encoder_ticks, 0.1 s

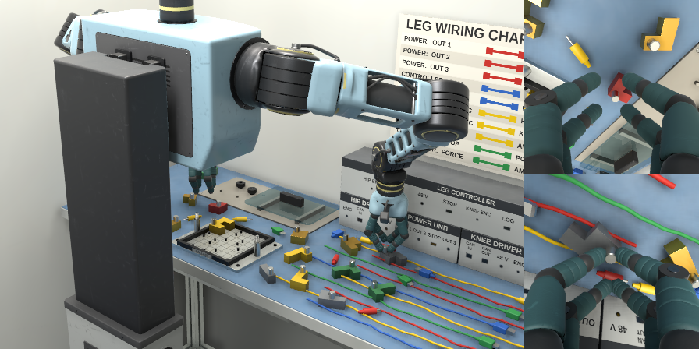R joints 76 43 -114 90 -107 50 121, 481 -207 38, 12 5 -99, -42 91 0, 6, tips 19 -12 131, 19 11 131, -19 6 130, -19 -6 130. L joints 77 67 -112 115 -112 57 90, 384 266 77, 6 -6 -100, 82 57 1, 19, tips 19 18 131, 19 -18 131, -19 -18 131, -19 18 131. Torso joints 852. Base. Camera -854 -944 787, 72 59 -37, 64 -77 1
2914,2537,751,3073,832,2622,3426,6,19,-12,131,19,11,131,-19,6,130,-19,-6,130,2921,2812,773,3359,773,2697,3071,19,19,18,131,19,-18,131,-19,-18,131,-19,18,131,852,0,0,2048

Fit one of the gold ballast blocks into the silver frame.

2917,2539,752,3078,833,2626,3426,0,19,-2,127,19,-5,123,-19,-8,123,-19,8,123,2893,2816,790,3254,806,2665,3190,19,19,18,131,19,-18,131,-19,-18,131,-19,17,131,852,0,0,2048
